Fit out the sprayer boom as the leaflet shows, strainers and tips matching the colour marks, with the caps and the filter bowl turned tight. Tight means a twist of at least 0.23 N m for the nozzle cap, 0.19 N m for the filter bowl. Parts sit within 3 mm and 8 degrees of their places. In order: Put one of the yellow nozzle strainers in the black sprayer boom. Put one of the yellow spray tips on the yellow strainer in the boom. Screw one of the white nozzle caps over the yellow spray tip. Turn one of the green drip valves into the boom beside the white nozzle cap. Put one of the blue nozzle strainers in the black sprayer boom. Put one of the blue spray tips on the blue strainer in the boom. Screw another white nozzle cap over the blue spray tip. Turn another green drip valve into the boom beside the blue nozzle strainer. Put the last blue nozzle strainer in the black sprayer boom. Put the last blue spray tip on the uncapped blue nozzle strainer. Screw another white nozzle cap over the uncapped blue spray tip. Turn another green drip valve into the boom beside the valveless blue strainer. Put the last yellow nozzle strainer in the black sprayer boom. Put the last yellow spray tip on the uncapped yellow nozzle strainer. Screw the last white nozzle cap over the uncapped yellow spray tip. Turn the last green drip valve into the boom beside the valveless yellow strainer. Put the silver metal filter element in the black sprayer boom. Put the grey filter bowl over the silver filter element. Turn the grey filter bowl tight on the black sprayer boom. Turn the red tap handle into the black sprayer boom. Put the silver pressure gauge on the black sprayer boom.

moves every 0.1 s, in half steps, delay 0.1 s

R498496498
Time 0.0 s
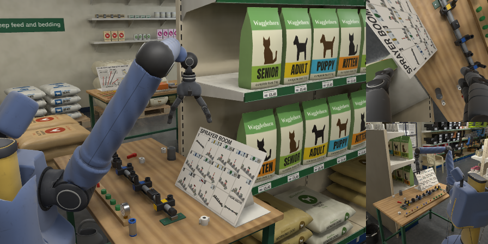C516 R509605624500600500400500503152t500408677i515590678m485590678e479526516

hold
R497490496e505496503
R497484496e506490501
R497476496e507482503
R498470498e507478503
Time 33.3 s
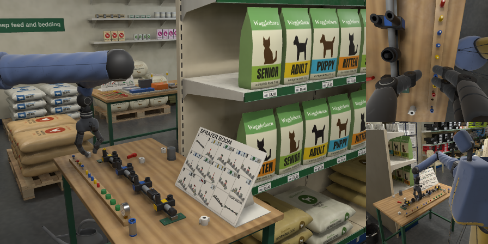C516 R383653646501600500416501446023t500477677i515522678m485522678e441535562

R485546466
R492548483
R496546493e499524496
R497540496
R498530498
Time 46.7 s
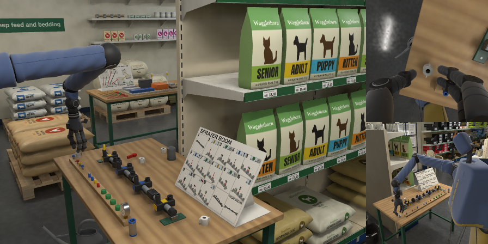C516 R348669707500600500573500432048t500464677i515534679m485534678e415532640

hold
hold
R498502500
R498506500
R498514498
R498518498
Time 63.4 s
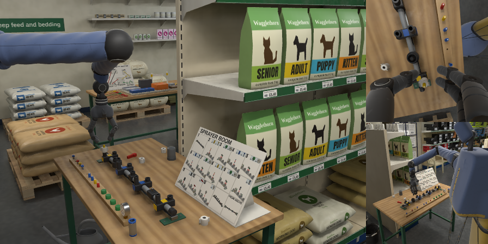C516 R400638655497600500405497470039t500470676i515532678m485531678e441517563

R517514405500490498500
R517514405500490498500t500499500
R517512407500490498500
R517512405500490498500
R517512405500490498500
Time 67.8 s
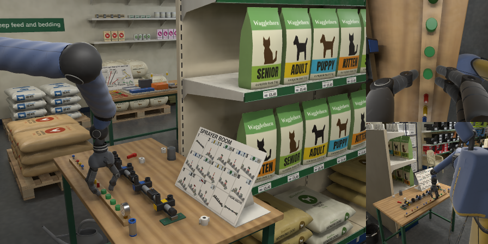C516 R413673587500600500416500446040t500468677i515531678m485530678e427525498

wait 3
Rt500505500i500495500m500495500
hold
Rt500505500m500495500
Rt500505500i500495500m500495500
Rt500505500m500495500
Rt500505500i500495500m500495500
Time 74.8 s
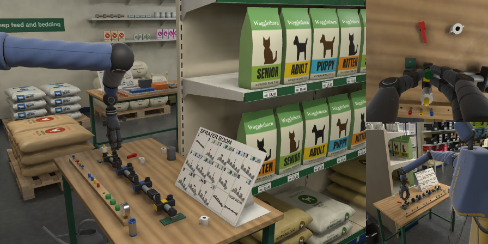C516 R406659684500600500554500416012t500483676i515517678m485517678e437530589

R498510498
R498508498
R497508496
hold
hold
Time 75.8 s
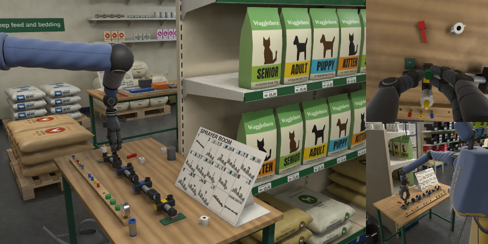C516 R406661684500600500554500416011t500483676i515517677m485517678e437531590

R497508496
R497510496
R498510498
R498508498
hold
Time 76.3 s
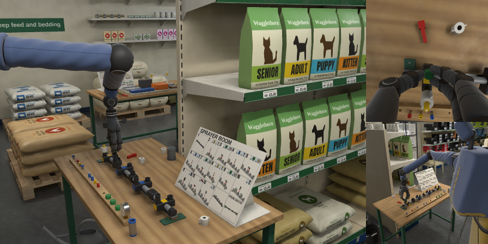C516 R406662684500600500554500416011t500483676i515516677m485517678e437531590

hold
R497508496
hold
R497510496
hold
hold
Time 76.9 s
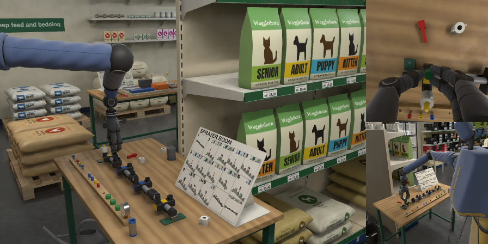C516 R406662684500600500554500416011t500483676i515516677m485517678e437531590

R497506496
R497502496
R497500496
R497496496
R497494496
R498494498
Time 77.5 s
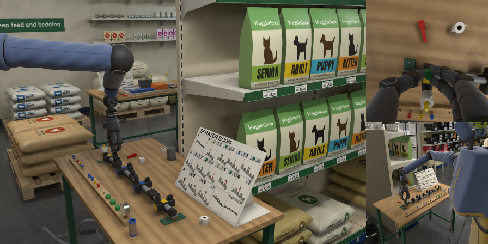C516 R406662684500600500554500416011t500483676i515516677m485516678e437531590

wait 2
Rt500509496i500493497m500493497
Rt500501500i500499500m500499500
Rt500499500i500501500m500501500
Rt500498500i500503500m500503500
Rt500497500i500504500m500504500
Rt500492500i500509500m500508500
Rt500492500i500509500m500508500
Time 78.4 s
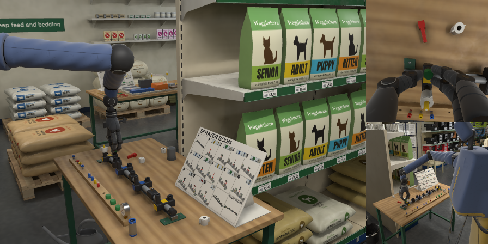C516 R406661684500600500554500416019t500479677i515520678m485520678e437531590

Ri500506500m500505500
Rt500498500i500502500
hold
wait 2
R497488496500502500500e501508496
R497480496
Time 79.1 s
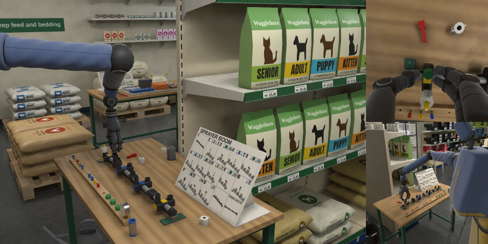C516 R406661684500600500554500416032t500472677i515527678m485526678e437531590

R498466498500504500500
R498452500500506500500
R498438498500508500500
R494430499500512500500
R482438500498520500500
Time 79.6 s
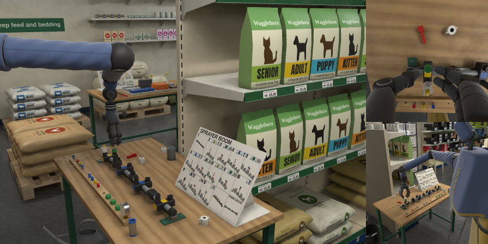C516 R406650684500600501549501413032t500472677i515527678m485526678e438529587

R465456501498530500500
R453478502500534500500
R447496501500536500500
R446506503498538500500e494504530
R444506504498538500500
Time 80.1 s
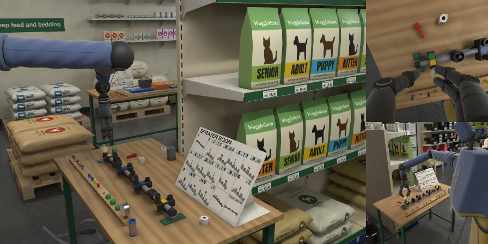C516 R395643685500600501519501402032t500472677i515527678m485526678e437528590

R445504501500536500500e492498530
R445502501500536500500e492488530
R445504501500538500500
R445506501500538500500
R445506501500536500500
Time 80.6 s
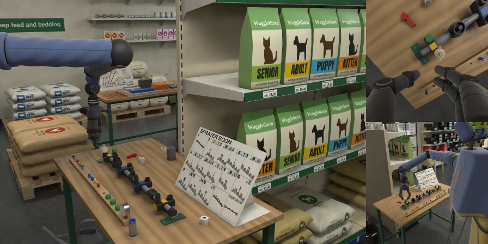C516 R380645685500600500484500401032t500472677i515527678m485526678e435527599

R446504503500536500500
R443504502500536500500e490504531
R445504499500538500500e489492535
R445504501500538500500e487486537
R446504503500536502500
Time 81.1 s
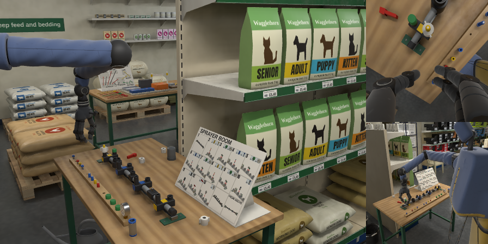C516 R368647686501600500454501411032t500472677i515527678m485526678e432528606

R446504503500536502500
R447508499500536500500e487512533
R449508500500536500500
R451512502500534500500
R458522503500530500500
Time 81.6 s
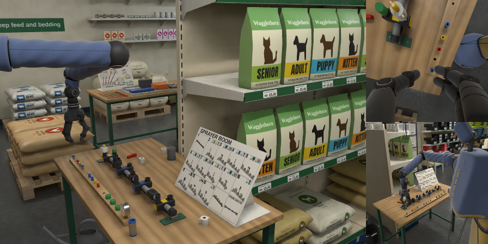C516 R354650687500600500427500431032t500472677i515527678m485526678e428529616

R465536501500524500500
R479544498500518500500
R489544498500510500500
R497538496500506502500
R498530498e499514496
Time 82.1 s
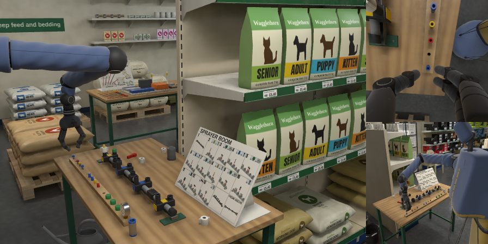C516 R349660688500600499417500445032t500472677i515527678m485526678e425535623

R497522496
R498512498
R498504498500502500500
hold
R498498498
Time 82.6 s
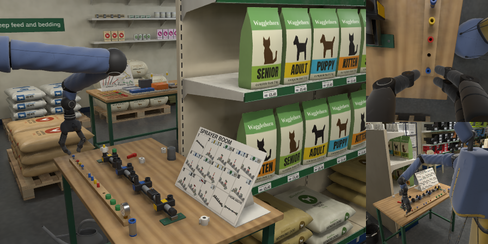C516 R349665688500600500416500446032t500472677i515527678m485526678e424538623

hold
Rt500504500i500496500m500495500
R498500498t500505500
R498504498t500505500i500496500m500494500
R498512498t500501500i500499500m500499500
R498516498t500505498i500497499m500496498
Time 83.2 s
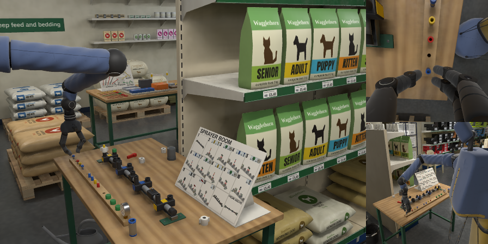C516 R349666688500600500416500446023t500477677i515523678m485521678e424538623

R498518498t500501500i500497500m500499500
R498516498t500504499i500498500m500497499
R498512498t500507498i500496499m500494499
R498508498t500499501i500499501m500501501
Rt500497501m500502501
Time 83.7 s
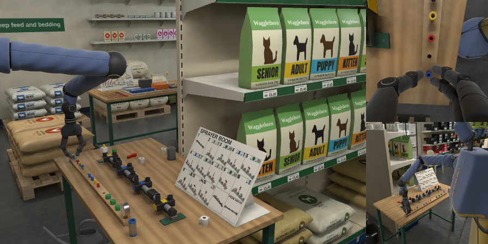C516 R349671688500600499416499446013t500483675i515519677m485517677e424541624

Ri500501501
hold
hold
Rt500504500i500495500m500496500
Rm500495500
Rt500504500i500495500m500495500
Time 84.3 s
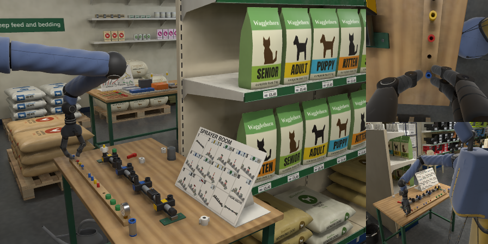C516 R349671688500600500416500446013t500481676i515517678m485517678e423541623

Rt500504500i500494500m500495500
Rt500504500i500494500m500495500
Rt500504500i500494500m500495500
Rt500504501i500494500m500494500
Rt500501499i500498499m500498499
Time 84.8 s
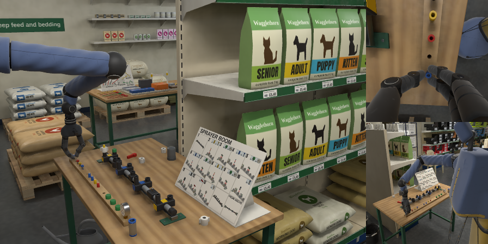C516 R349671688500600500416500446003t500485677i515511679m485512679e423541623

Rt500504498i500497498m500497498
Ri500498498
Rt500506498i500497499m500496499
Rt500505499i500496499m500496499
hold
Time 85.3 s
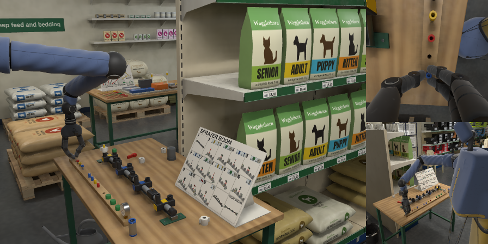C516 R349671688500600500416500446001t500487676i515509678m485511678e423541623

hold
hold
R498490498
R498482498
R498472498
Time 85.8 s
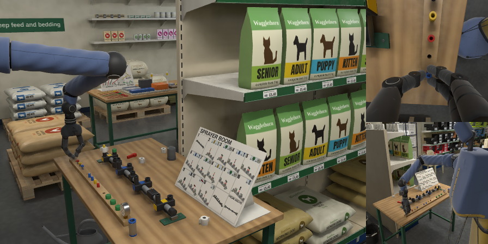C516 R349670688500600500416500446000t500487677i515508678m485511678e424541623

R498462498
R498448498e505472495
R498438498
R499426496
R507420492
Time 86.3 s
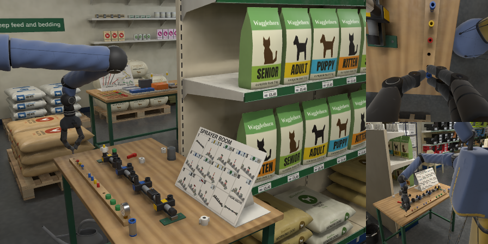C516 R349656687500600500416500446000t500487677i515508678m485511678e426533621

R523418483
R541430469e527456445
R558454455e531448432
R569474449
R572490444e532484408
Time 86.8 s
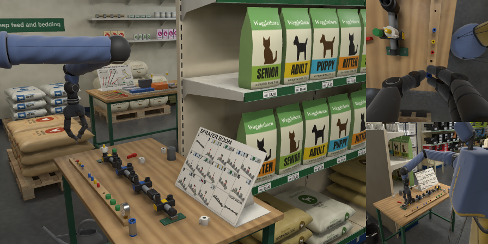C516 R359642680500600500416500446000t500487677i515508678m485511678e431524610

R572496444
R572498444500500498500
R572500442
R572496444
R570496444
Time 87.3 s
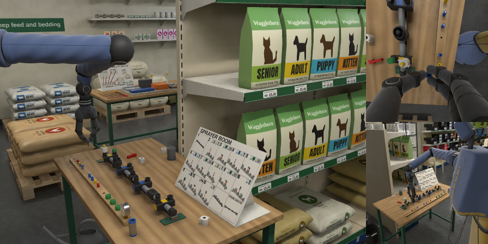C516 R379641665500600500416500446000t500487677i515508678m485511678e438522585

R572498444
R574498444
R573498446
R573498446
R571498446e498508413
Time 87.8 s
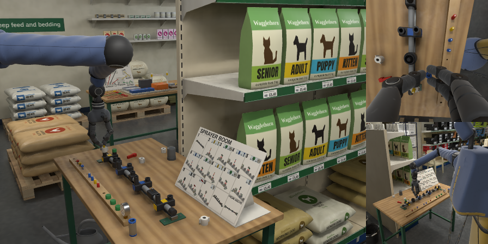C516 R400642651500600500416500446000t500487677i515508678m485511678e441522560

R569498447
R561496450
R555494458
R546498464
R539502469e493508458
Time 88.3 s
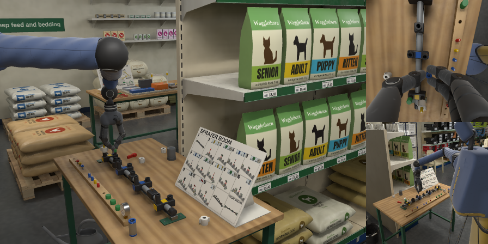C516 R417642638500600500416500446000t500487677i515508678m485511678e439522540

R528508478
R516514487
R505514495
R499512496
hold
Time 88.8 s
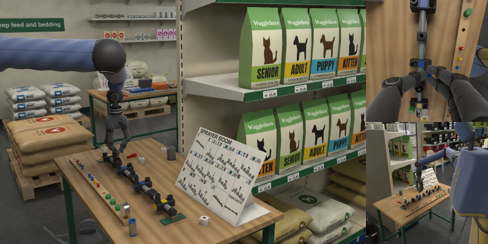C516 R423645634500600500416500446000t500487677i515508678m485511678e438524534

hold
hold
R498500500
R498504500
R498510498
R496514499
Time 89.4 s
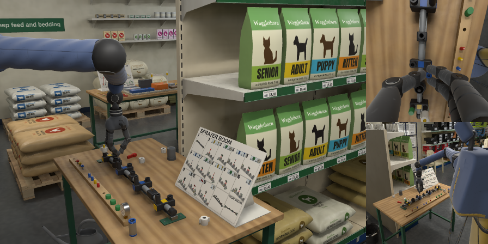C516 R423646634500600500416500446000t500487677i515508678m485511678e438524534

R496516499
R498516498
R498516498
R496516499
R496516499
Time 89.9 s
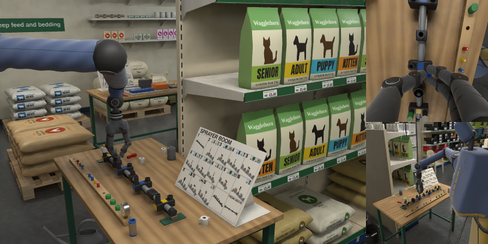C516 R423651634500600500416500446000t500487677i515508678m485511678e439524536

R498516498
R500512498
R498506498
hold
hold
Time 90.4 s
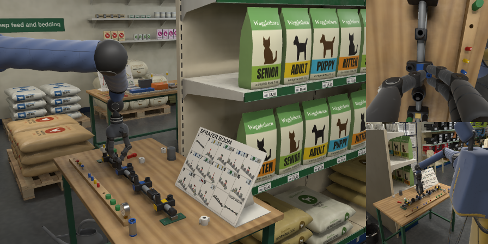C516 R423655634500600500416500446000t500487677i515508678m485511678e439525537

R498500498
hold
Rt500504498i500498499
Rt500500499i500501500m500500499
Rt500495499i500508500m500507500
Rt500491500i500513500m500511500
Rt500491501i500514501m500511501
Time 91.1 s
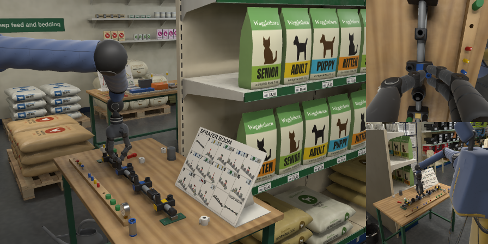C516 R423656634500600500416500446003t500485676i515509677m485511677e439525537

Rt500494500i500513501m500509500
Rt500498500i500505500m500503500
Ri500501500
Ri500499500
R498496498m500499500
Ri500499500
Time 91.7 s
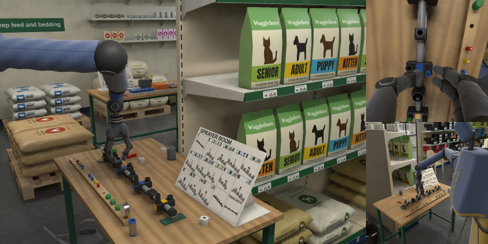C516 R423656634500600500416500446023t500477677i515523678m485522678e439525537

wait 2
R498490498
R498482498
R496472499
R491466498
R473470496
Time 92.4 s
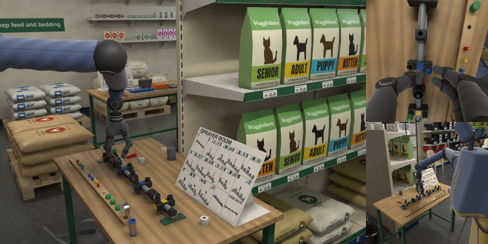C516 R422652634500600500416500446023t500477677i515522678m485522678e439524536

R450484494
R431500492
R420512490
R416516489
R418516489
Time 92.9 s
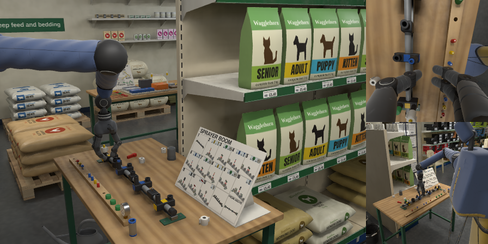C516 R407651632501600500416501446022t500477677i515522678m485522678e439525538

R422514488e503500524
R428516486
R436520489
R445526491
R464530495e503504522
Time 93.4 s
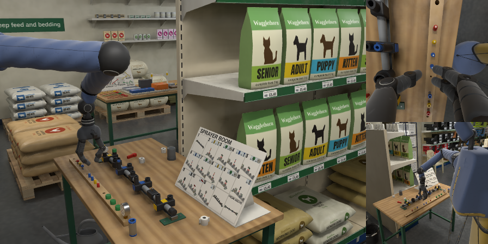C516 R388658630501600500416500446022t500477677i515522678m485522678e440527547

R481534498
R493530497
R495526497
R498516498
R498510498
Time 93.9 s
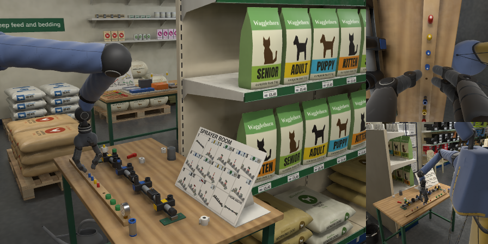C516 R385666630500600500416500446022t500477677i515522678m485522678e440528552

hold
hold
hold
R498502498e500512490
R498510498
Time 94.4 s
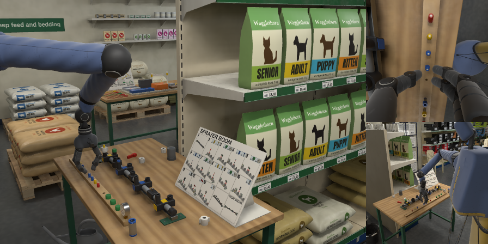C516 R385667630500600500416500446022t500477677i515522678m485522678e440529552

R498518498
R498520500
R496520501
R498512498
hold
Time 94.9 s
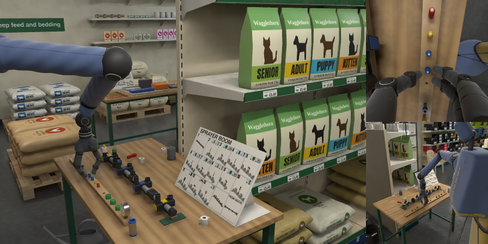C516 R385672630500600500416500446022t500477677i515522678m485522678e440532554

hold
hold
Rt500505500i500495500m500496500
hold
Rt500505500i500495500m500496500
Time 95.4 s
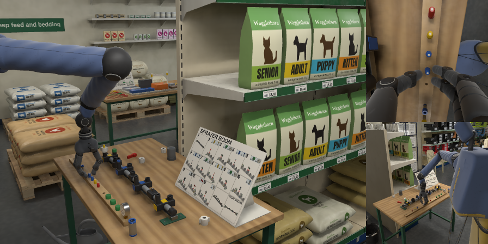C516 R385672630500600500416500446018t500479677i515520678m485520678e440532554

Rt500505500i500495500m500495500
Rt500505500i500495500
Rt500505500i500495500m500495500
Rt500505500i500495500m500495500
Rt500499500i500500499m500495500
